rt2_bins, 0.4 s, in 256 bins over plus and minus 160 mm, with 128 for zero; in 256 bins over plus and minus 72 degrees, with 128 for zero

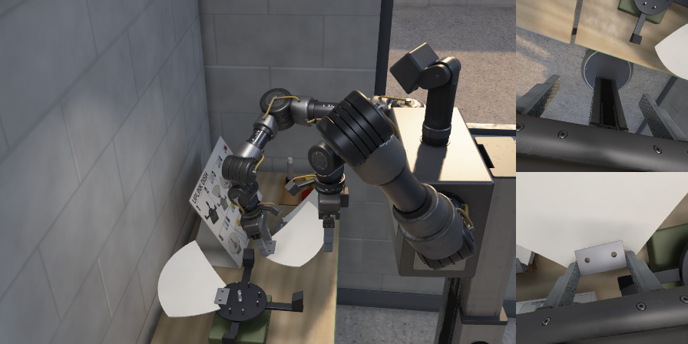R 468 -197 158, -30 2 -95, 8 100 0, 64. L 300 124 470, 0 0 -100, 0 -100 0, 110. Base. Camera 361 1243 1351, 7 -84 -54, -100 -6 -3

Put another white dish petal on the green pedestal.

0 138 214 134 128 128 128 131 128 128 128 128 128 128 0 128 128 128
